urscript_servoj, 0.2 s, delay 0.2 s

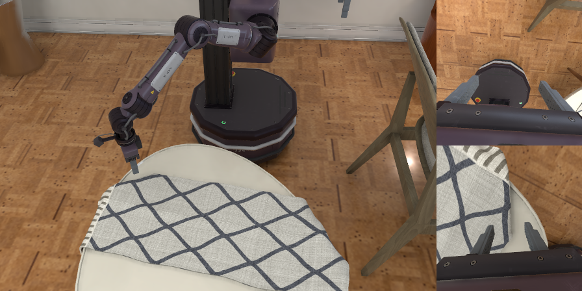R joints 55 147 -146 64 -19 54 -1, -350 -622 442, 0 0 -100, -50 87 0, 55. L joints 168 -1 -124 91 -48 78 -172, 372 -49 756, 0 0 -100, 0 -100 0, 110. Torso joints 210. Camera 86 -1522 1489, -10 69 -71, 99 11 -3
servoj([0.9599, 2.5652, -2.5548, 1.1115, -0.3340, 0.9407, -0.0174]) # right
rq_move(129) # right
servoj([2.9326, -0.0220, -2.1555, 1.5811, -0.8454, 1.3553, -2.9974]) # left
rq_move(0) # left
set_torso([0.210])

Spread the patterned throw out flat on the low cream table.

servoj([1.1586, 2.5551, -2.5806, 0.9121, -0.4556, 0.9627, -0.1409]) # right
rq_move(122) # right
